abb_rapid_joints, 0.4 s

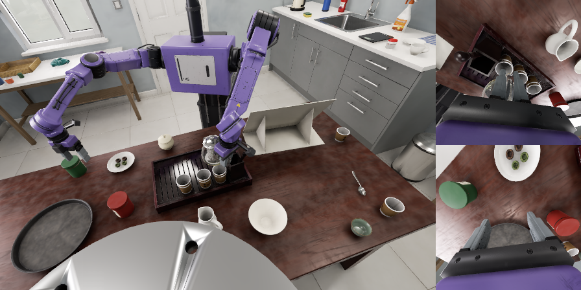R joints 106 45 55 58 -40 -92 27, 616 -424 204, 0 0 -100, -12 99 0, 78. L joints 139 16 11 94 3 -61 -96, 524 234 222, -8 -15 -98, 87 -49 0, 15. Torso joints 780. Base. Camera 1025 382 834, -67 -23 -70, -25 96 -8
T_ROB_R: MoveAbsJ [106.0,45.2,54.7,57.9,-40.1,-91.6,26.7], vmax, fine, tool0;
T_ROB_R: g_MoveTo 78.2;
T_ROB_L: MoveAbsJ [138.6,16.1,10.6,93.5,3.0,-61.1,-96.0], vmax, fine, tool0;
T_ROB_L: g_MoveTo 14.6;
Set_torso [779.6];
Set_base [0.0,0.0,0.0];

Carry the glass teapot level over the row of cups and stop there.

T_ROB_R: MoveAbsJ [106.2,45.4,54.6,58.3,-40.2,-91.5,26.8], vmax, fine, tool0;
T_ROB_L: MoveAbsJ [139.5,17.6,10.1,94.6,2.8,-61.1,-96.9], vmax, fine, tool0;
T_ROB_L: g_MoveTo 0.4;
